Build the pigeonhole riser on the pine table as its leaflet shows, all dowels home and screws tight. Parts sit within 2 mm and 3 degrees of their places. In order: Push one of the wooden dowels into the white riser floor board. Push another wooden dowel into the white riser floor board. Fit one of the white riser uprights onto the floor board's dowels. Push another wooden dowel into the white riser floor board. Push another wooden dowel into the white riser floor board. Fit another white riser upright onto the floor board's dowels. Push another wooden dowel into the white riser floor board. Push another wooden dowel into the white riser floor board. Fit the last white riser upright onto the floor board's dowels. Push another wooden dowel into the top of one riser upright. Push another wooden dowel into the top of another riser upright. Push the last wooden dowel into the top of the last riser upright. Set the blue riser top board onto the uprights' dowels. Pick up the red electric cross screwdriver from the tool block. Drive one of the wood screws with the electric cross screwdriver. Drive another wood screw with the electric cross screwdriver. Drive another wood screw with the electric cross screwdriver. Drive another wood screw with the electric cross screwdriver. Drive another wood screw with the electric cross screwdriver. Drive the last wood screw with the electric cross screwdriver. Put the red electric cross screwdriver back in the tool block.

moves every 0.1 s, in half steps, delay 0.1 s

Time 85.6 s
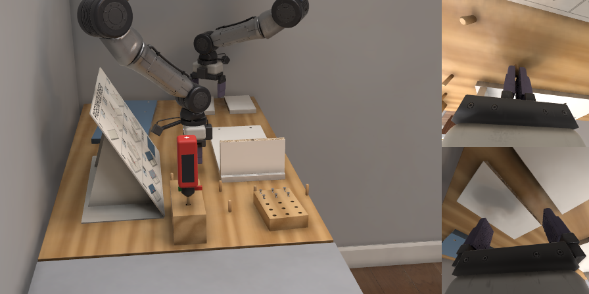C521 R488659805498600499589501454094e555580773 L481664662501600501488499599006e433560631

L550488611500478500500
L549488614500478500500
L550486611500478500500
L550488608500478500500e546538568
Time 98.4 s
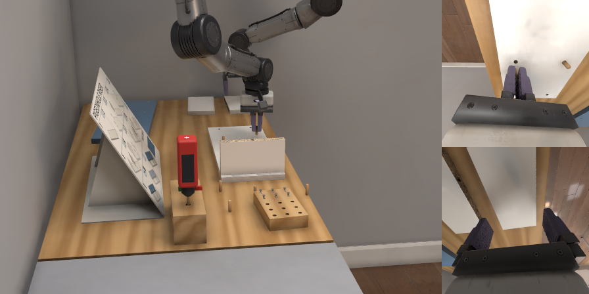C521 R517658804499600499599501513094e584572780 L527661711499600501400499509006e485577651

L500516497
L499516498
L502518499
L500512497
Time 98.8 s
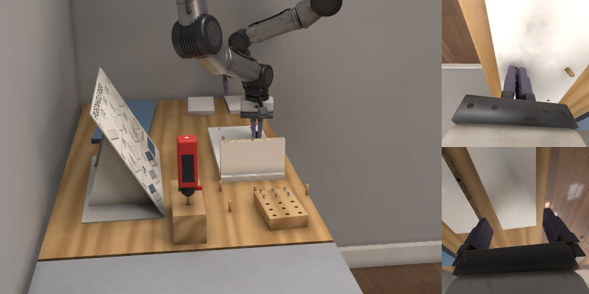C521 R517658804499600499599501513094e584572780 L527664710499600501400499509006e485577652

hold
hold
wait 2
L500500500500500500515
L500500500500500500510
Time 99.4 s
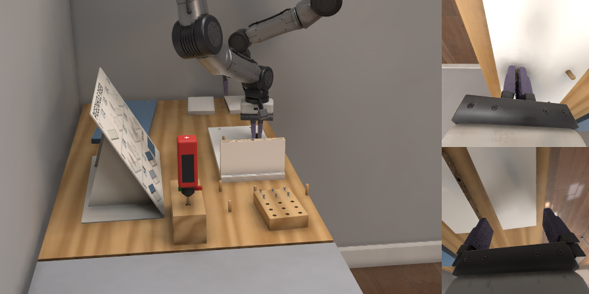C521 R517658804499600499599501513094e584572780 L527665710499600501400499509006e485577653

L500502500
hold
hold
hold
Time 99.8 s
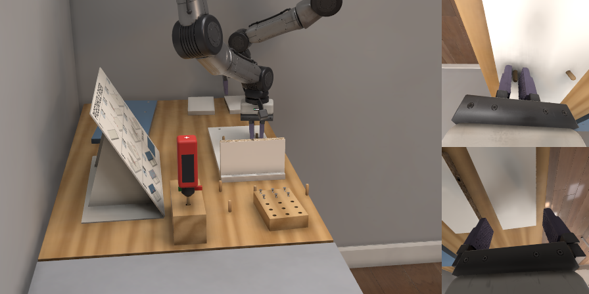C521 R517658804499600499599501513094e584572780 L527666710499600501400499509016e485577653

hold
L501494502
L501488502
L500480500
L500472500
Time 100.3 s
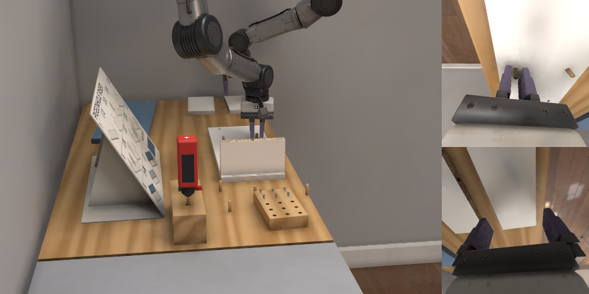C521 R517658804499600499599501513094e584572780 L527664710499600501400499509016e485577652

L500478500
hold
hold
L500500500500500500484
hold
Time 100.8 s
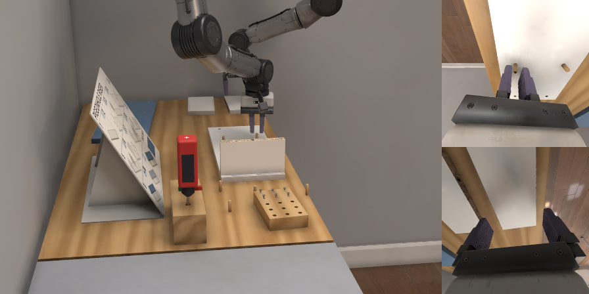C521 R517658804499600499599501513094e584572780 L527660710499600501400499509016e485577650

hold
hold
hold
hold
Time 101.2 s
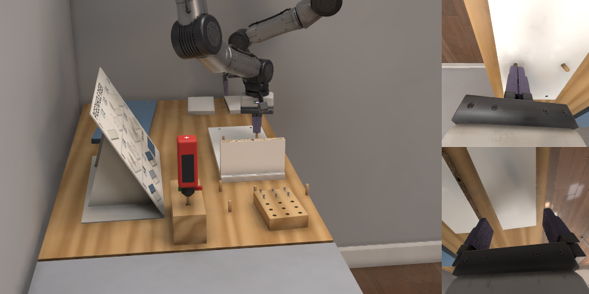C521 R517658804499600499599501513094e584572780 L527660710499600501400499509000e485577650

hold
L500504500
L499508498
L498514497
L495518497
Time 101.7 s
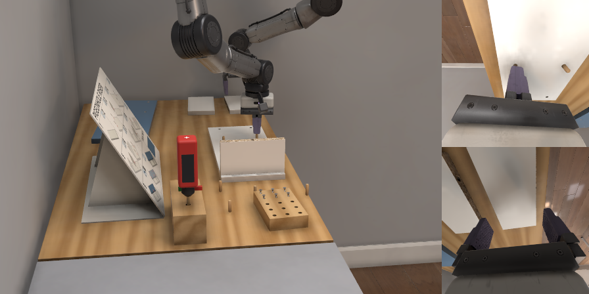C521 R517658804499600499599501513094e584572780 L527661710499600501400499509000e485577651

L496518498
L495524497
L495524497
L495522497
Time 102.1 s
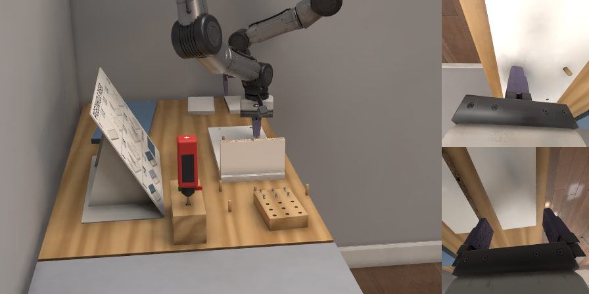C521 R517658804499600499599501513094e584572780 L527663710500600502400500509000e485577651

L496516498
L499510498
L499508498e495504507
hold
hold
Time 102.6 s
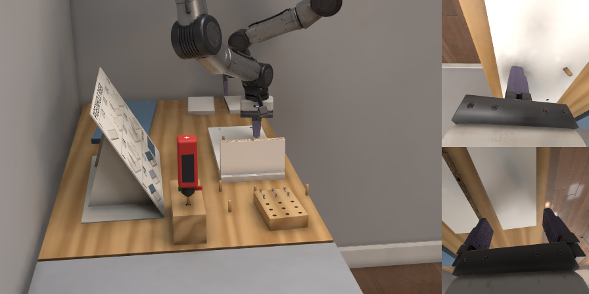C521 R517658804499600499599501513094e584572780 L527663710499600501400499509000e485577652

R499504506501500494500 L501498502
R496512514501500489500 L501488502
R490524523501500482500 L500478503
R490532526501500476500 L498476501
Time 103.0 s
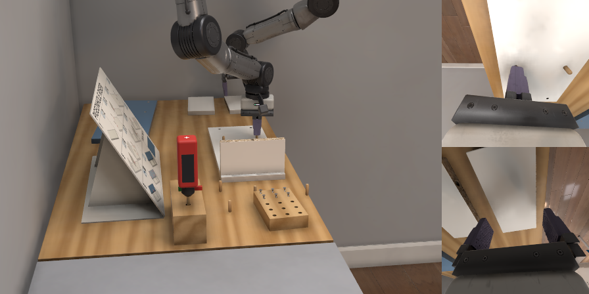C521 R517659806505600499599496513094e582573781 L527662711499600501400499509000e484577652

R492536519502500480500 L500486500
R497536510
R507528502500500497500 L502500499
R508516501
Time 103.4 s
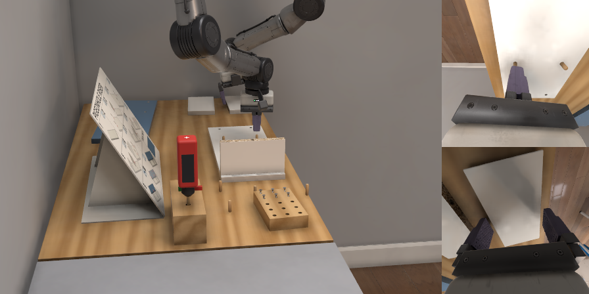C521 R516667809516599500598485513094e571575783 L527659710499600501400499509000e484577650

R507508502499500506500
R507508502500500513500
R504508502498500517500
R503508500496500518500
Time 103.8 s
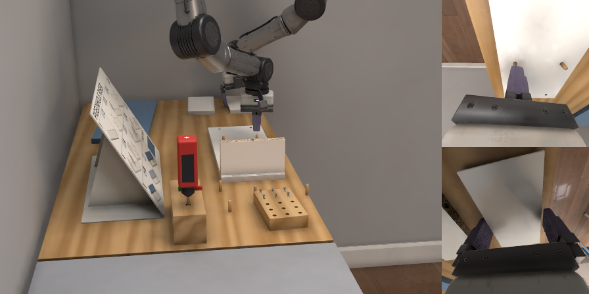C521 R517669810510600500599490513094e572575783 L527659710499600501400499509000e484577650

R501510502500500516500
R503512500499500511500
R502510499499500506500
R499510498
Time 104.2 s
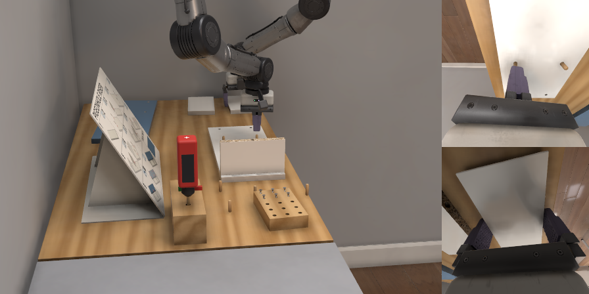C521 R517670810499600498599501513094e575574783 L527659711499600501400499509000e484577650

R499506498500500500500
hold
hold
hold
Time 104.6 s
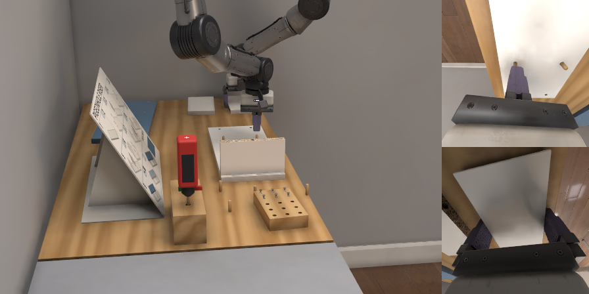C521 R517671810499600498599501513094e575575783 L527659711499600501400499509000e484577650

R500500500500500500460
R500500500500500500460
R500500500500500500460
hold
R500502500500500500460
R500502500500500500490
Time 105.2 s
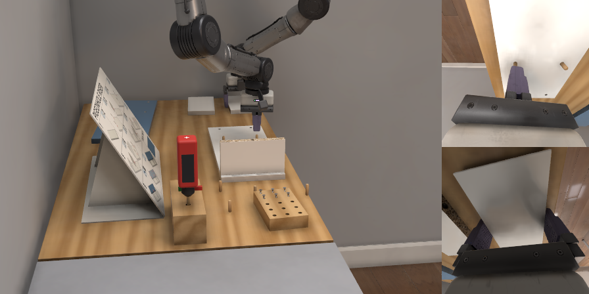C521 R517671810499600498599501513093e575575783 L527659710499600501400499509000e484577650

R500502500500500500490
R500502500500500500490
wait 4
R499490498e508496507 L497490505502494496540
R496476495498498501500 L491476515504488492540
R492452483496492508500 L483454526508478484540
R486434466490482516500 L477436539511468479539
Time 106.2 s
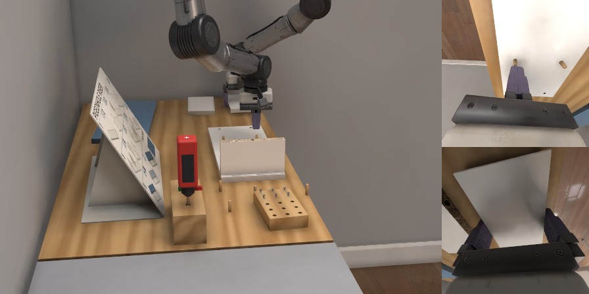C521 R517669809499600498599501514093e577574783 L526657712502600503400502505003e483577649

R483424442484472525500 L473420547513460472500
R478420431481466531500 L473414552515458470500
R478416423479462535500 L469412555516456469500e486492476
R478412421477460536500 L469412555516456469500
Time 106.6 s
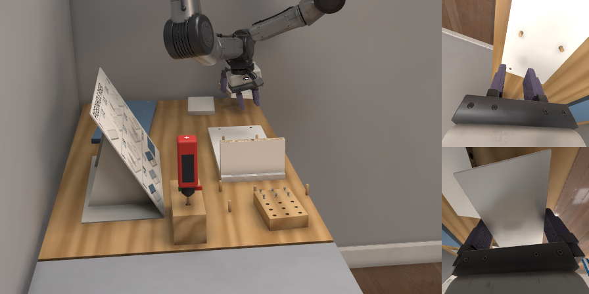C521 R513654799484598487594519530093e589569784 L521641721518597514404521480039e480575643

R477410419477460536500 L467410554516456469500
R477410416477460536500 L470408552516456469500
R476410415477460536500 L467408552515456470500
R477410416477460536500 L468408553515456470500
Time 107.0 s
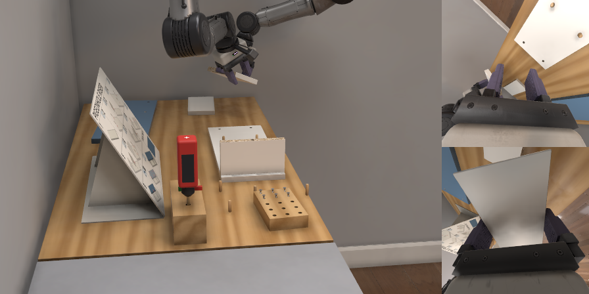C521 R508636782467588466574547549093e598562789 L515622733532589533422544456042e480573638

R478414423479462535500 L468412553515458470500
R481422434481466531500 L471422544515464473500
R487442452485474522500 L478442533511472481500
R494464469491484515500 L488462520507482487500
